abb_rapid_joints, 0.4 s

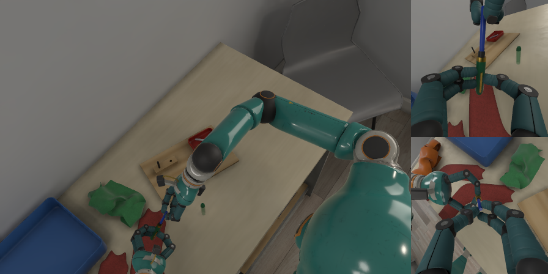R joints 104 33 -51 102 -110 84 -37, 509 113 968, 30 45 -84, 58 -79 -21, 0, tips 0 -8 145, 12 11 147, -12 3 144. L joints 39 41 5 110 -91 64 -155, 539 153 891, 41 -85 -34, -88 -27 -40, 7, tips 0 13 129, 12 -11 130, -12 -11 130. Torso joints 390. Base. Camera 182 417 2010, 29 -46 -84, -88 -48 -4
T_ROB_R: MoveAbsJ [104.0,32.6,-50.9,101.8,-110.5,84.0,-36.5], vmax, fine, tool0;
T_ROB_R: g_MoveTo 0.0;
T_ROB_R: Set_thumb [0.0,-8.3,145.0];
T_ROB_R: Set_index [11.5,10.9,147.2];
T_ROB_R: Set_middle [-11.5,2.9,144.1];
T_ROB_L: MoveAbsJ [38.8,41.4,4.7,110.3,-90.6,64.2,-155.5], vmax, fine, tool0;
T_ROB_L: g_MoveTo 7.2;
T_ROB_L: Set_thumb [0.0,13.5,128.7];
T_ROB_L: Set_index [11.5,-10.9,129.7];
T_ROB_L: Set_middle [-11.5,-10.8,129.8];
Set_torso [390.1];
Set_base [0.0,0.0,0.0];

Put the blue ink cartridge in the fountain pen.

T_ROB_R: g_MoveTo 16.7;
T_ROB_R: Set_thumb [0.0,-17.3,145.0];
T_ROB_R: Set_index [11.5,17.0,146.4];
T_ROB_R: Set_middle [-11.5,16.3,146.3];
T_ROB_L: MoveAbsJ [38.8,41.3,4.7,110.3,-90.5,64.2,-155.6], vmax, fine, tool0;
T_ROB_L: g_MoveTo 0.0;
T_ROB_L: Set_thumb [0.0,1.2,121.4];
T_ROB_L: Set_index [11.5,-0.6,123.9];
T_ROB_L: Set_middle [-11.5,-0.8,124.5];
Set_base [0.0,-0.2,0.0];
